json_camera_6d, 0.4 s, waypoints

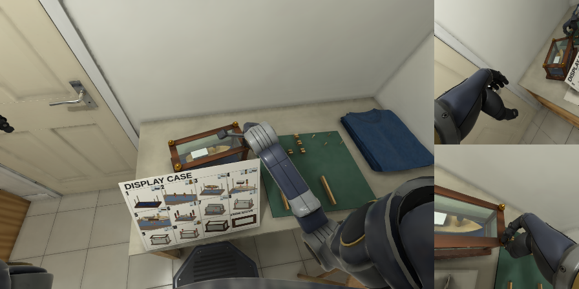R 110 -2 721, 0 54 84, 12 -84 53, 0, tips 6 40 121, 21 44 119, 6 60 122, -10 43 56, -22 42 51. L -457 -1 381, 8 38 92, -36 87 -33, 66, tips 15 -6 125, 21 -87 125, 4 -87 125, -12 -88 122, -27 -89 109. Base. Head -9 56. Camera 1577, 0 -55 -83
{"right": {"position": [0.110, -0.002, 0.721], "rotation": [-0.993, -0.099, 0.064, 0.118, -0.839, 0.531], "gripper": 0.000, "thumb": [0.006, 0.040, 0.121], "index": [0.021, 0.044, 0.119], "middle": [0.006, 0.060, 0.122], "ring": [-0.010, 0.043, 0.056], "little": [-0.022, 0.042, 0.051]}, "left": {"position": [-0.457, -0.001, 0.381], "rotation": [0.930, 0.306, -0.202, -0.359, 0.874, -0.328], "gripper": 0.066, "thumb": [0.015, -0.006, 0.125], "index": [0.021, -0.087, 0.125], "middle": [0.004, -0.087, 0.125], "ring": [-0.012, -0.088, 0.122], "little": [-0.027, -0.089, 0.109]}, "base": [0.000, 0.000, 0.000], "head": [-0.148, 0.986]}

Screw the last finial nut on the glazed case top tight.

{"right": {"position": [0.112, -0.007, 0.718], "rotation": [-0.999, -0.039, 0.024, 0.046, -0.833, 0.551], "gripper": 0.002, "thumb": [0.006, 0.037, 0.121], "index": [0.021, 0.047, 0.118], "middle": [0.006, 0.063, 0.122], "ring": [-0.010, 0.042, 0.055], "little": [-0.021, 0.041, 0.052]}, "left": {"position": [-0.456, -0.004, 0.384], "rotation": [0.930, 0.305, -0.203, -0.359, 0.873, -0.332], "gripper": 0.066, "thumb": [0.015, -0.006, 0.125], "index": [0.021, -0.087, 0.125], "middle": [0.004, -0.088, 0.125], "ring": [-0.012, -0.088, 0.122], "little": [-0.027, -0.090, 0.109]}, "base": [0.000, 0.000, 0.000], "head": [-0.148, 0.986]}
